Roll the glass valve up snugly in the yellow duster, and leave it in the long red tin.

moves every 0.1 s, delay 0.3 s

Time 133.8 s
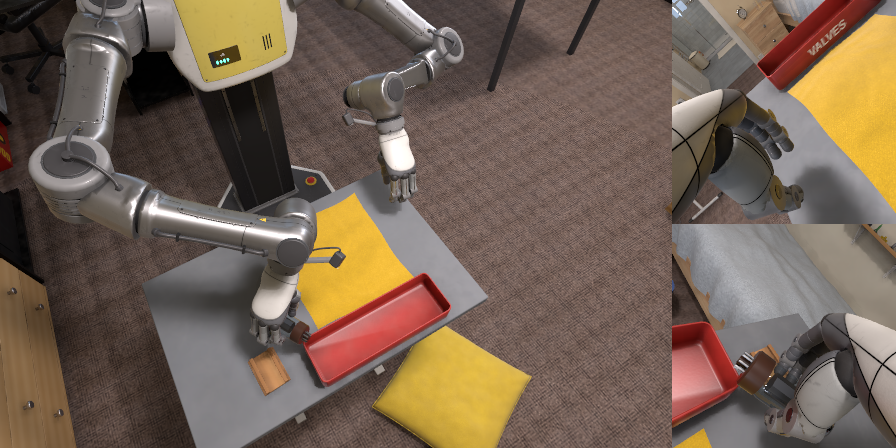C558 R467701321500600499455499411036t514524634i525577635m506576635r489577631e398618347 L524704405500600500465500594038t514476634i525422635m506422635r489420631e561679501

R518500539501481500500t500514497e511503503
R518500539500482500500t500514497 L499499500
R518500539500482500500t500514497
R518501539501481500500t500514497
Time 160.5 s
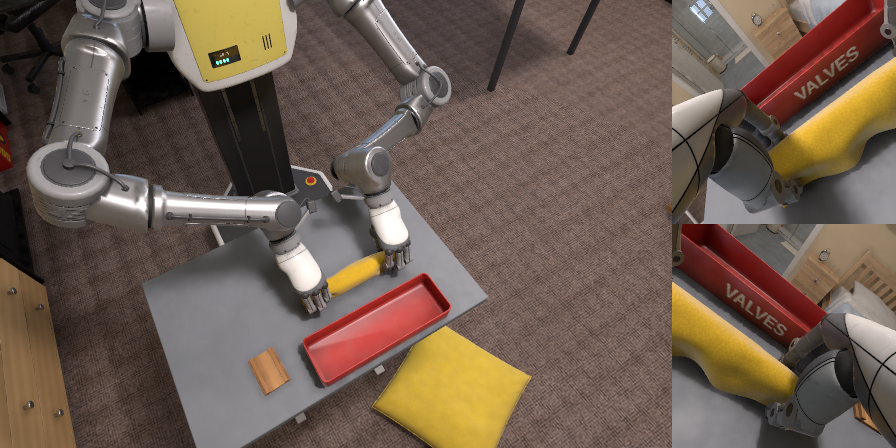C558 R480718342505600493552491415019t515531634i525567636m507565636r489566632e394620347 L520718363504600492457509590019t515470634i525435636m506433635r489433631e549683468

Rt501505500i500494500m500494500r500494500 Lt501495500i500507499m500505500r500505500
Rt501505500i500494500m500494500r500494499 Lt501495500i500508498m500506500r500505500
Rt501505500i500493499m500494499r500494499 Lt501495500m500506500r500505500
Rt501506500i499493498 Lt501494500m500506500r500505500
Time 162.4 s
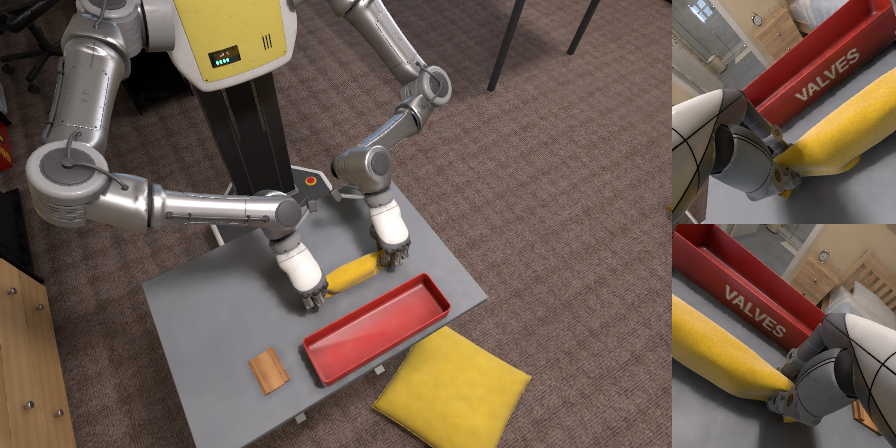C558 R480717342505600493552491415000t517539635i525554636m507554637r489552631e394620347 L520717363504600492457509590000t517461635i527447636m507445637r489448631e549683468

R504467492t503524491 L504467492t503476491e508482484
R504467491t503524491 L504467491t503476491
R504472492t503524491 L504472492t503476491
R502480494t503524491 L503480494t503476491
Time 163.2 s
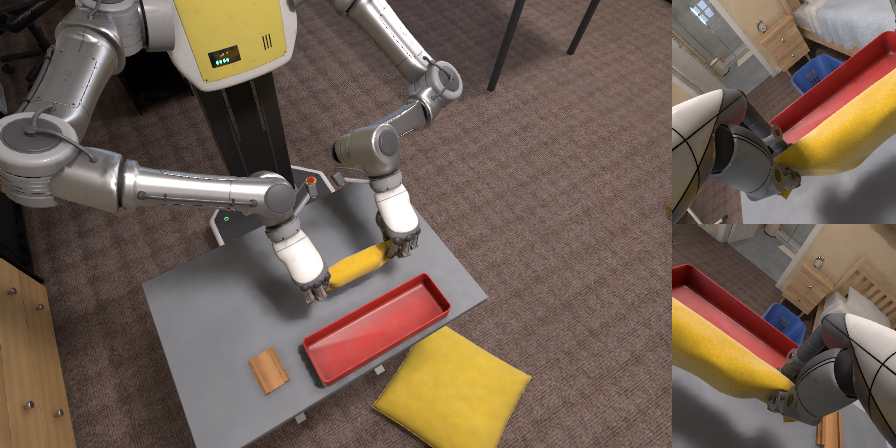C558 R482696336505600493552491415000t517539635i525554636m507554637r489552631e391605347 L522697358504600492457509590000t517461635i527447636m507445637r489448631e553674459

Rt503524491 Lt503476491
R500500498t503524491 L501499498t503476491
R503500492t503524491e506498501 L504499493t503476491
R508499483t503524491e508500501 L508498483t503476491
R514498472t503524491 L513498472t503476491
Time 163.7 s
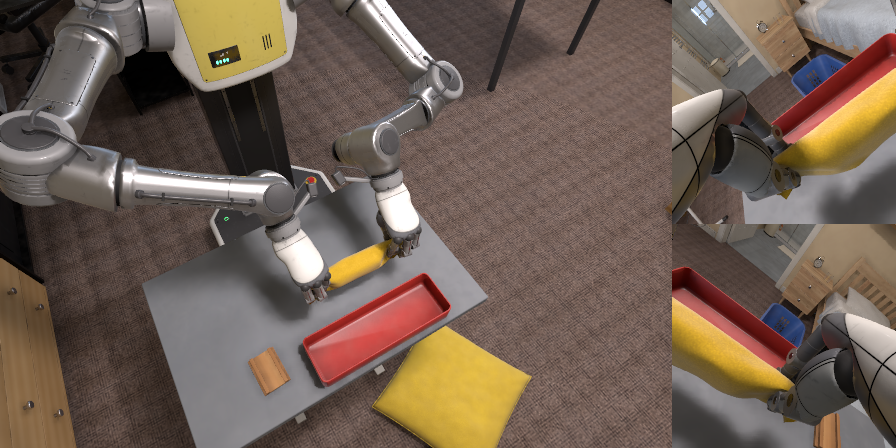C558 R482696336505600493552491415000t517539635i525554636m507554637r489552631e391605347 L522696358504600492457509590000t517461635i527447636m507445637r489448631e553673458

R518498463500499500500t503524491 L517498464500499500500t503476491
R519499458t503524491 L520499461t503476491
R518502462499499499500t503524491 L518502464t503476491
R514509471t503524491 L514508472t503476491e492492482
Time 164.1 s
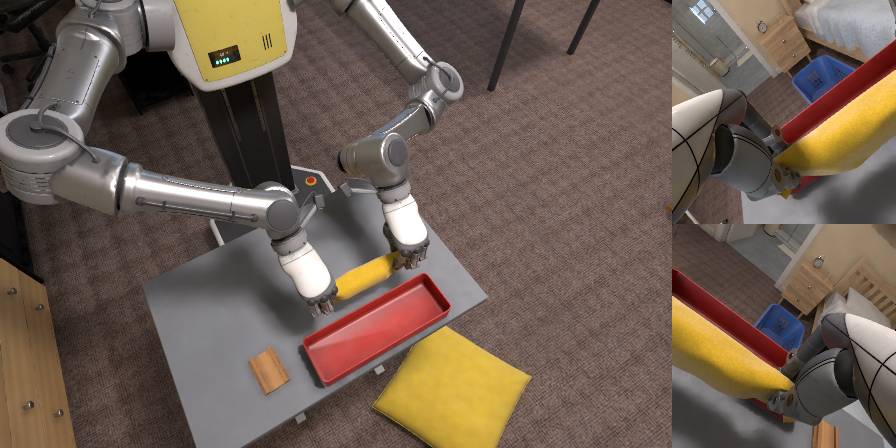C558 R486696327504600493552492415000t517539635i525554636m507554637r489552631e393605347 L526696349504600493457508590000t517461635i527447636m507445637r489449631e552671454

R508517482t503524491 L508516483t503476491e493499490
R503523492t503524491 L504523493499499500500t503476491e493506497
R501525498t503524491 L501526499t503476491
R499525501t503524491 L499525502t503476491
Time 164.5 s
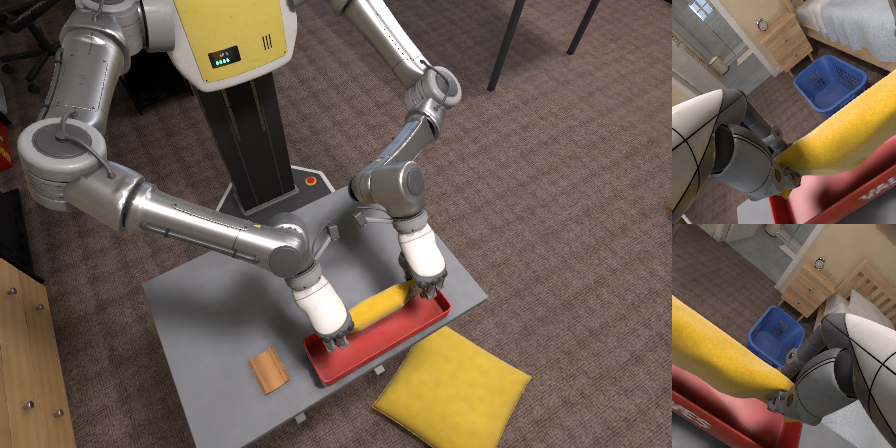C558 R493699313504600493553492416000t517539635i525554636m507554637r489552631e399608347 L532699335504600493456508590000t517461635i527447636m507445637r489449631e548667445

R498522503t503524491 L499522503t503476491
R497519503t503524491 L499519503t503476491
R498514502t503524491 L499515503t503476491
R498510502t503524491 L499510503t503476491
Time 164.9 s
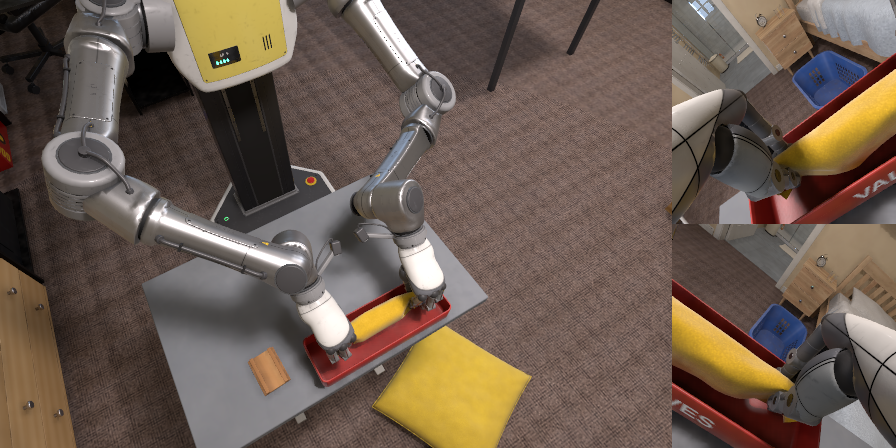C558 R493709311505600493553491416000t517539635i525554636m507554637r489552631e402616348 L532709334504600493456508589000t517461635i527447636m507445637r489449631e545670445

R499505502t503524491 L499505502t503476491
Rt503524491 Lt503476491
Rt503524491 Lt503476491
Rt503524491 Lt503476491
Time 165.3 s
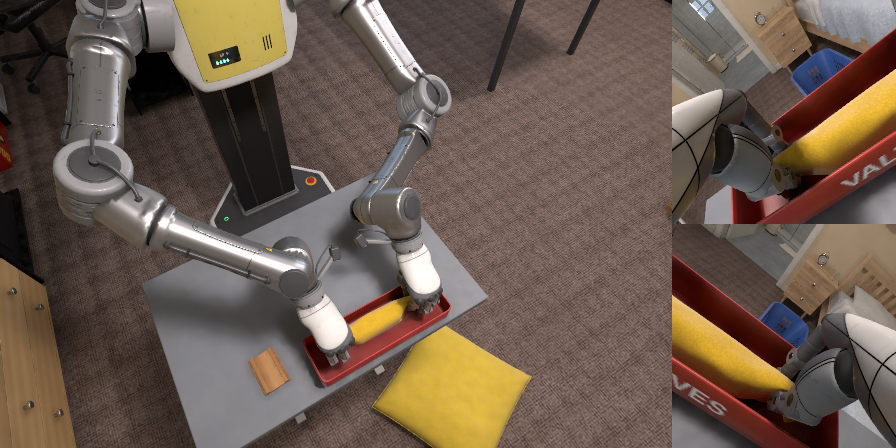C558 R493715312505600492553491416000t517539635i525554636m507554637r489552631e403620348 L532715334504600493455508589000t517461635i527447636m507445637r489449631e544673447

R499499501t503524491 Lt503476491
Rt503524491 Lt503476491
Rt503524491 Lt503476491
R498499501t503524491 Lt503476491
Rt503524491 Lt503476491
Rt503524491 Lt503476491
Rt503524491 Lt503476491
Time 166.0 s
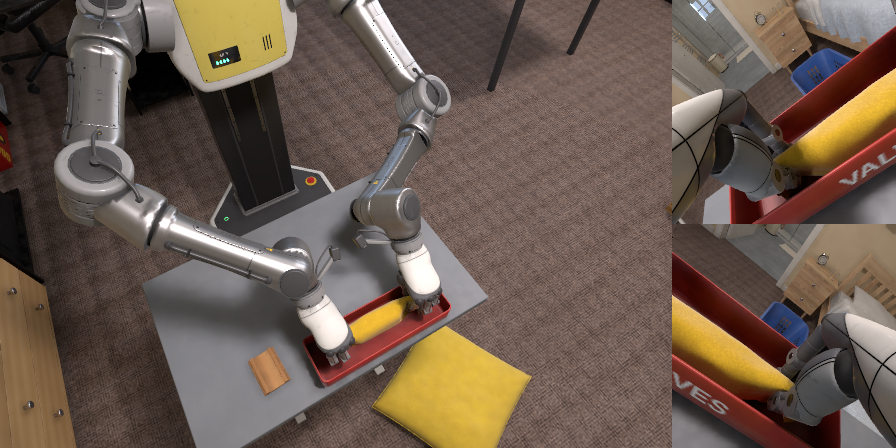C558 R493716312505600492553491416000t517539635i525554636m507554637r489552631e403621348 L532716334504600493455508589000t517461635i527447636m507445637r489449631e544674447

Rt503524491 Lt503476491
Rt503524491 Lt503476491
Rt502518493i498492496m499495496r500503500 Lt502481493i496508496m500505496r500497500
Rt501507497i500502499m499503498r500509500 Lt501493497i498498499m500497498r500492500
Rt500498499i500510500m499510498r500514501 Lt500502499i499492500m500491499r500490500
Rt499496500i500513501m499510499r500511500 Lt499504500i499489500m499491500
Rt499494501i499510500m500509500 Lt499506500i499490499m499492500r500492500
Ri500504500m500503501 Lt499503500i499495500m500497500r500495500
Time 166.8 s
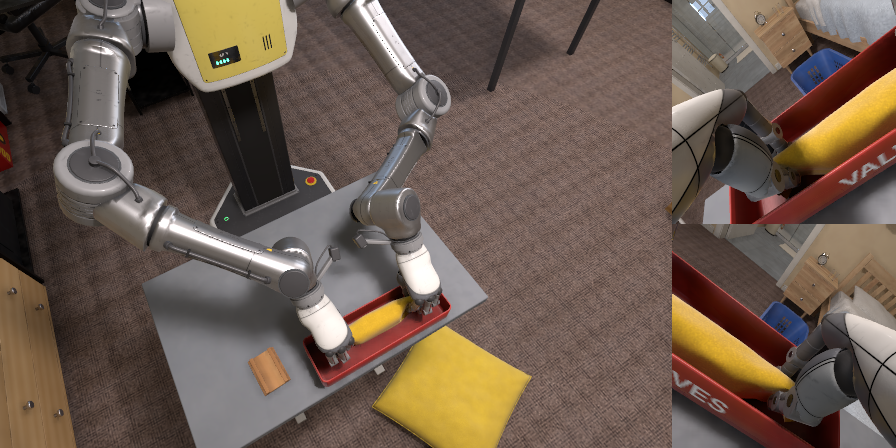C558 R492716312505600492553491416000t517540634i525555635m507556636r489555631e403621348 L532716334504600493455508589000t517460635i526444636m507443636r489446631e544674447

Rt500499500i500499499
Ri500498500m500499500 Li500501500
R500496501 L500496501i500501500m500501500
R500493501t500499500i500501500m500501500r500502500 L500493501t500502500i500499500m500499500r500498500
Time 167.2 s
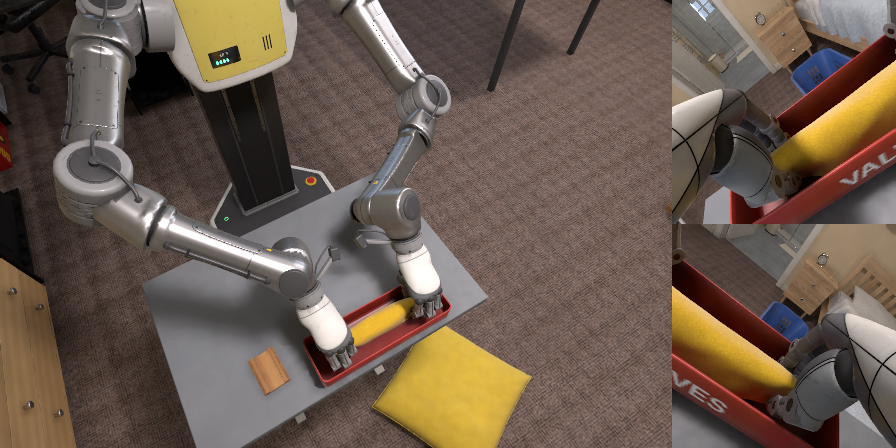C558 R492716312505600492553491416015t516535635i525567636m506567635r489565631e403620348 L532716334504600493456508589014t516464634i525433635m506434635r489435631e544674447

R500486501500499501500t499495500i500505500m500505500r500505500 L500486501499500500500t499505500i500495500m500495500r500494500
R500480502t499492500i500508500m500508500r500508500 L499480502t499508500i500492500m500491500r500491500
R499473503t498490500i500510500m500510500r500510500 L499473503t498510500i500489500m500489500r500489500
R497469505t500499500i501500500m500499500r500500501 L498469504t500501500i500499500m500499500r500499500e508486496
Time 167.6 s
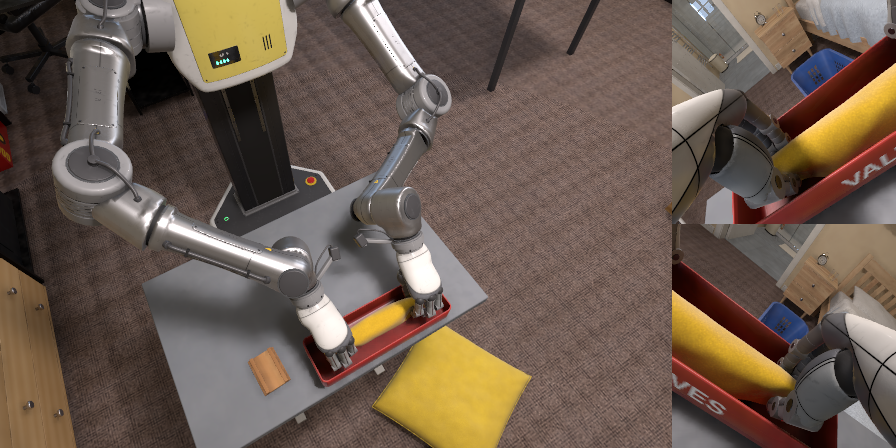C558 R492714312505600492553491416014t516536634i525565635m506566635r489566631e402620348 L532714334504600493456508589014t516465634i525434635m507434635r489434631e544673447

R494464509t500499500i500501500m500501500r500501500 L494464510t500501500i500499500m500499500r500499500e510486498
R490463516t500498500i500502500m500502500r500502500 L490463516t500503500i500498500m500498500r500498500e510489502
R487463522t499493500i500508500m500508500r500508500 L487463522t499508500i500492500m500492500r500493500
R485464525t499493500i500508500m500508500r500508500 L485464525r500494500
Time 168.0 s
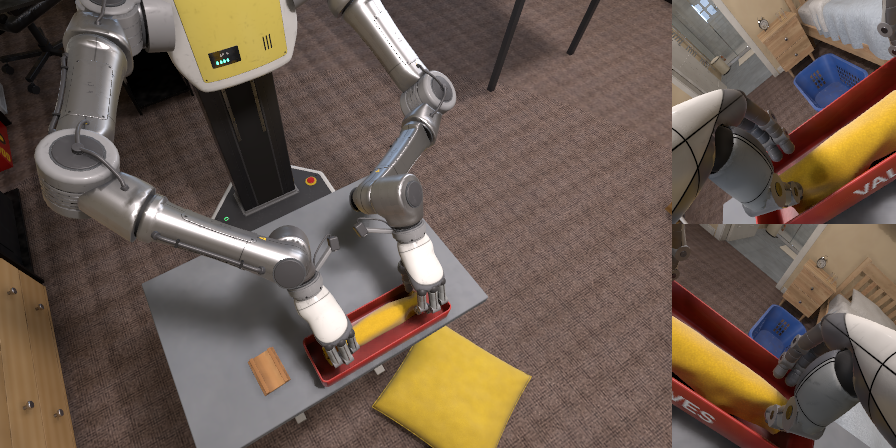C558 R492704313504600492554491416031t515527634i525574635m506574636r489575631e400613348 L532705335504600492456509589033t515474634i525425635m507424635r489424631e547670446

R487472521i500505500m500505500r500505500 L487472521
R491481515 L491481514m500499500
R496491508t500499500 L495491507501501500500
hold
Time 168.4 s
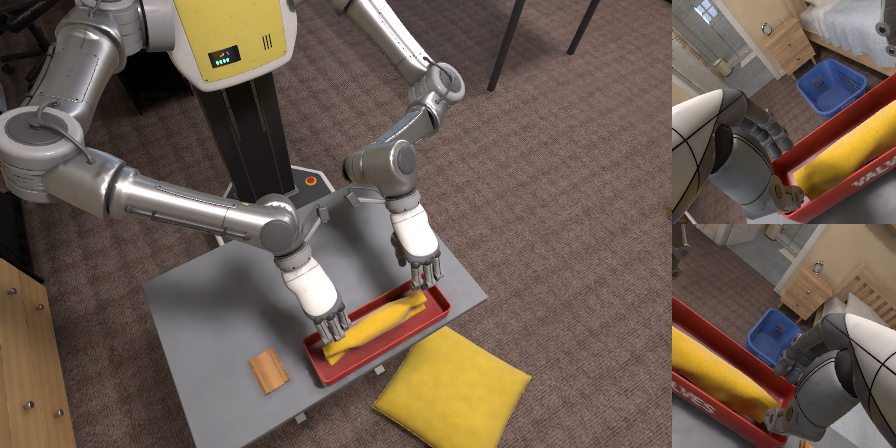C558 R488690320505600492554491416040t514523634i525579635m506579636r489580632e393602347 L528690343504600491456510589042t514478634i525420635m507420635r489420631e551667448

hold
hold
hold
hold
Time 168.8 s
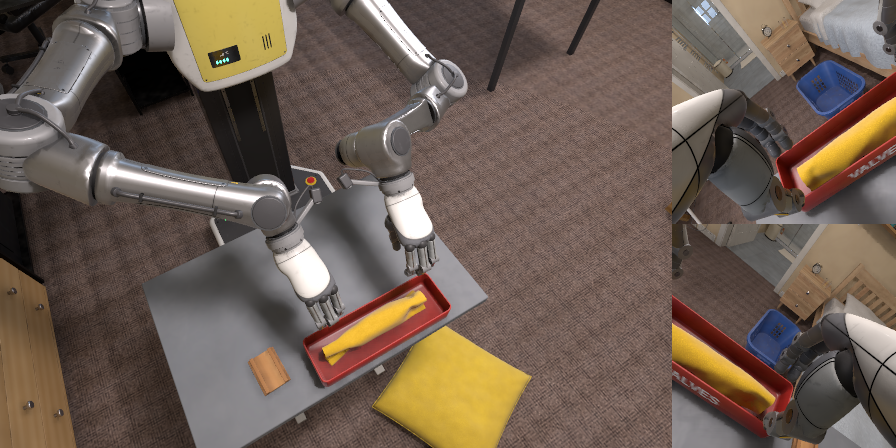C558 R486685324504600492554491416044t514521634i525581635m506581636r489582631e391598348 L525685347504600492456509589045t514480634i525419635m507419635r489419631e552666449

hold
hold
hold
hold
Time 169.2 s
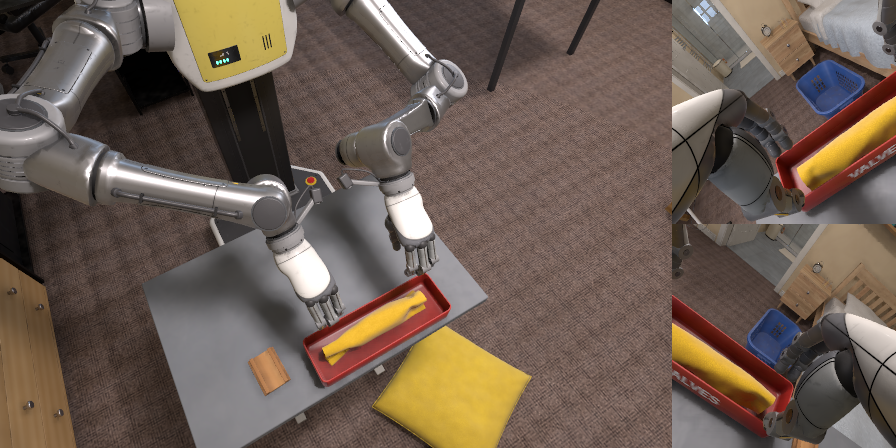C558 R486685324504600492554491416044t514521634i525581635m506581636r489582631e391598348 L525685347504600492456509589045t514480634i525419635m507419635r489419631e552666449

hold
hold
hold
hold
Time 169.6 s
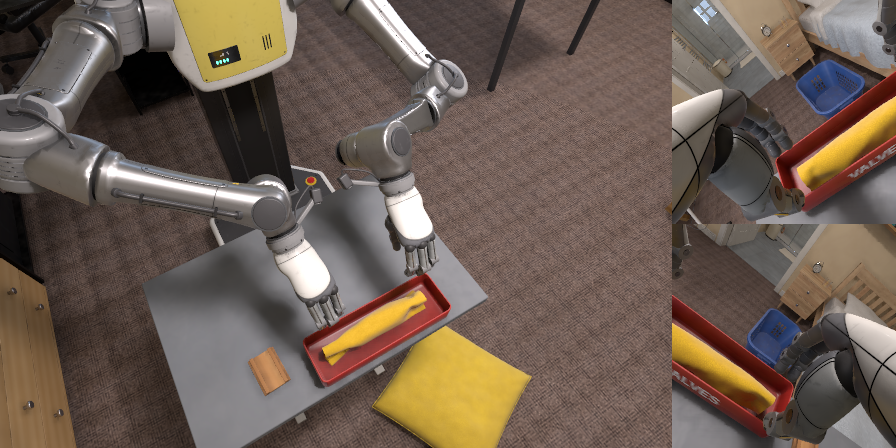C558 R486685324504600492554491416044t514521634i525581635m506581636r489582631e391598348 L525685347504600492456509589045t514480634i525419635m507419635r489419631e552666449

done
